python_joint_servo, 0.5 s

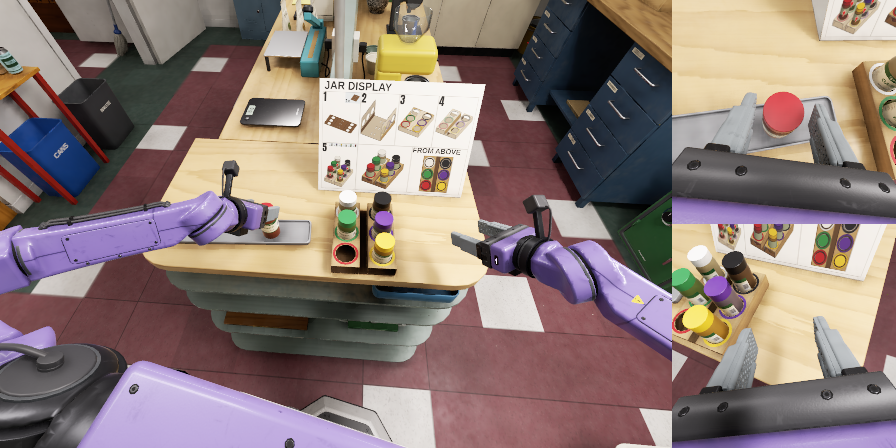R joints 65 72 100 124 48 36 14, 530 -157 153, 61 53 -59, 65 -76 0, 60. L joints 47 86 112 132 18 58 48, 501 307 115, 71 -3 -71, -5 -100 0, 57. Torso joints 834. Base. Camera 120 20 661, 57 16 -81, 27 -96 0
right.servo_j([1.133, 1.252, 1.746, 2.166, 0.840, 0.625, 0.241])
right.gripper.move(0.060)
left.servo_j([0.826, 1.495, 1.963, 2.299, 0.316, 1.010, 0.842])
left.gripper.move(0.057)
torso.move(0.834)
base.move(0.000, 0.000, 0.000)

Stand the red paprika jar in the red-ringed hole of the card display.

right.servo_j([1.133, 1.251, 1.746, 2.165, 0.841, 0.624, 0.240])
left.servo_j([0.805, 1.440, 1.924, 2.237, 0.251, 0.978, 0.880])
